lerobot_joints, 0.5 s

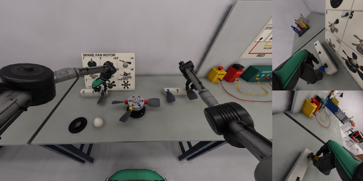R joints 59 18 -23 46 -8 -97 88, 622 -401 76, 0 0 -100, 2 -100 0, 3, tips 15 33 124, 16 57 126, 7 45 63, -11 43 56, -22 41 51. L joints 92 19 -112 53 72 -92 127, 609 257 75, 0 0 -100, 1 -100 0, 19, tips 15 -23 124, 15 -71 126, 6 -44 74, -10 -40 66, -21 -39 60. Torso joints 297. Base. Head 0 39. Camera 117 0 538, 73 0 -68, 0 -100 0
{"right_j1.pos": 59.0, "right_j2.pos": 18.1, "right_j3.pos": -23.1, "right_j4.pos": 46.3, "right_j5.pos": -8.2, "right_j6.pos": -96.8, "right_j7.pos": 87.6, "right_grip.pos": 3, "right_thumb_x.pos": 15.3, "right_thumb_y.pos": 33.1, "right_thumb_z.pos": 123.8, "right_index_x.pos": 16.1, "right_index_y.pos": 57.3, "right_index_z.pos": 125.7, "right_middle_x.pos": 6.5, "right_middle_y.pos": 45.1, "right_middle_z.pos": 62.7, "right_ring_x.pos": -10.6, "right_ring_y.pos": 43.0, "right_ring_z.pos": 55.9, "right_little_x.pos": -22.0, "right_little_y.pos": 41.3, "right_little_z.pos": 51.0, "left_j1.pos": 91.7, "left_j2.pos": 19.2, "left_j3.pos": -112.4, "left_j4.pos": 52.6, "left_j5.pos": 72.4, "left_j6.pos": -91.8, "left_j7.pos": 127.4, "left_grip.pos": 20, "left_thumb_x.pos": 14.6, "left_thumb_y.pos": -23.1, "left_thumb_z.pos": 124.2, "left_index_x.pos": 15.0, "left_index_y.pos": -71.1, "left_index_z.pos": 125.8, "left_middle_x.pos": 6.2, "left_middle_y.pos": -43.5, "left_middle_z.pos": 74.0, "left_ring_x.pos": -10.3, "left_ring_y.pos": -40.2, "left_ring_z.pos": 66.1, "left_little_x.pos": -21.4, "left_little_y.pos": -39.2, "left_little_z.pos": 59.8, "t1.pos": 297.5, "forward.pos": 0.0, "left.pos": 0.0, "turn_left.pos": 0.0, "pan.pos": 0.1, "tilt.pos": 39.0}

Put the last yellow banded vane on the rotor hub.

{"right_j1.pos": 57.6, "right_j2.pos": 18.8, "right_j3.pos": -23.1, "right_j4.pos": 49.9, "right_j5.pos": -7.7, "right_j6.pos": -97.7, "right_j7.pos": 86.0, "right_grip.pos": 0, "right_thumb_x.pos": 19.3, "right_thumb_y.pos": 65.1, "right_thumb_z.pos": 109.1, "right_index_x.pos": 23.3, "right_index_y.pos": 22.6, "right_index_z.pos": 106.7, "right_middle_x.pos": 6.5, "right_middle_y.pos": 44.6, "right_middle_z.pos": 62.9, "right_ring_x.pos": -10.3, "right_ring_y.pos": 42.8, "right_ring_z.pos": 55.9, "right_little_x.pos": -21.6, "right_little_y.pos": 41.3, "right_little_z.pos": 50.9, "left_j1.pos": 91.8, "left_j2.pos": 19.3, "left_j3.pos": -112.4, "left_j4.pos": 52.8, "left_j5.pos": 72.4, "left_j6.pos": -91.9, "left_j7.pos": 127.4, "left_grip.pos": 21, "left_thumb_x.pos": 14.7, "left_thumb_y.pos": -22.6, "left_thumb_z.pos": 124.5, "left_index_x.pos": 14.8, "left_index_y.pos": -70.8, "left_index_z.pos": 125.8, "left_middle_x.pos": 6.6, "left_middle_y.pos": -43.9, "left_middle_z.pos": 73.7, "left_ring_x.pos": -10.4, "left_ring_y.pos": -40.5, "left_ring_z.pos": 66.2, "left_little_x.pos": -21.2, "left_little_y.pos": -39.2, "left_little_z.pos": 60.0, "t1.pos": 297.5, "forward.pos": 0.0, "left.pos": 0.1, "turn_left.pos": 0.0, "pan.pos": 0.1, "tilt.pos": 39.0}
